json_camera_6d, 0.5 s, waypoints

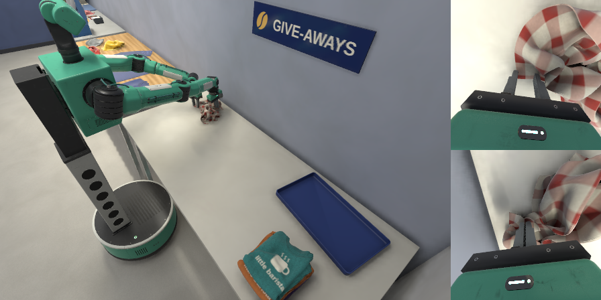R -62 -320 1677, 13 65 74, -71 59 -39, 2. L -222 -340 1723, 1 73 69, 75 45 -49, 34. Base. Camera 950, 0 -73 -69
{"right": {"position": [-0.062, -0.320, 1.677], "rotation": [0.691, 0.479, -0.542, -0.711, 0.585, -0.389], "gripper": 0.002}, "left": {"position": [-0.222, -0.340, 1.723], "rotation": [0.658, -0.524, 0.540, 0.753, 0.445, -0.485], "gripper": 0.034}, "base": [0.000, 0.000, 0.000]}

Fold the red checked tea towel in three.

{"right": {"position": [-0.062, -0.319, 1.678], "rotation": [0.690, 0.480, -0.543, -0.712, 0.585, -0.389], "gripper": 0.000}, "left": {"position": [-0.222, -0.336, 1.726], "rotation": [0.659, -0.517, 0.546, 0.752, 0.449, -0.482], "gripper": 0.026}, "base": [0.000, 0.000, 0.000]}
